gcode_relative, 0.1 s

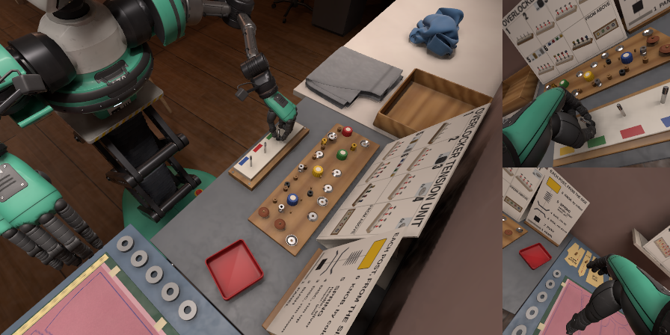R 451 -281 1122, 0 0 -100, 100 0 0, 96, tips 15 -12 123, 21 106 124, 4 106 125, -13 107 122, -28 104 102. L 460 264 858, 2 -11 -99, -99 -17 0, 4, tips 15 -32 124, 16 -59 126, 6 -44 67, -10 -41 60, -22 -41 54. Base. Camera 793 -237 1525, -39 43 -81, 76 65 -3

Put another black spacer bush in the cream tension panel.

T2 G91 G1 X0.0 Y-0.1 Z-1.8 A0.0 B0.0 C0.0 S0.0
